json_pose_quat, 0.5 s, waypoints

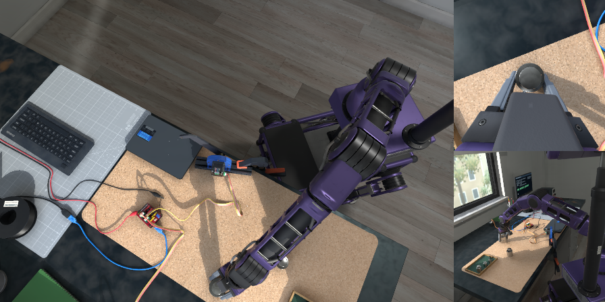R 641 401 26, 40 13 -91, 30 -95 0, 52. Camera 603 351 1020, -10 -34 -93, -96 27 0
{"arm": {"position": [0.641, 0.401, 0.026], "rotation": [0.034, -0.965, -0.147, -0.215], "gripper": 0.052}}

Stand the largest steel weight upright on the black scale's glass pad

{"arm": {"position": [0.643, 0.398, 0.052], "rotation": [0.034, -0.965, -0.146, -0.214], "gripper": 0.041}}
